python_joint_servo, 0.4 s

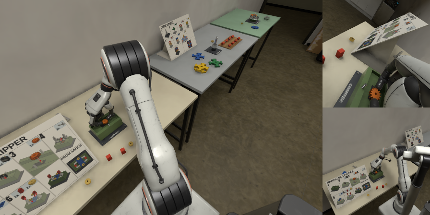R joints 22 34 96 14 84 -154, 571 -73 67, -1 4 -100, 4 100 4, 14, tips 24 41 155, 25 88 157, 9 64 89, -15 60 80, -31 60 72. Torso joints 511. Base. Camera -6 97 756, 45 -50 -74, -74 -67 0
arm.servo_j([0.389, 0.586, 1.673, 0.245, 1.475, -2.687])
arm.gripper.move(0.014)
arm.move_thumb(0.024, 0.041, 0.155)
arm.move_index(0.025, 0.088, 0.157)
arm.move_middle(0.009, 0.064, 0.089)
arm.move_ring(-0.015, 0.060, 0.080)
arm.move_little(-0.031, 0.060, 0.072)
torso.move(0.511)
base.move(0.000, 0.000, 0.000)

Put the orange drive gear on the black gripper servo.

arm.servo_j([0.387, 0.590, 1.675, 0.251, 1.467, -2.688])
arm.gripper.move(0.000)
arm.move_thumb(0.025, 0.045, 0.153)
arm.move_index(0.026, 0.084, 0.155)
arm.move_ring(-0.015, 0.060, 0.081)
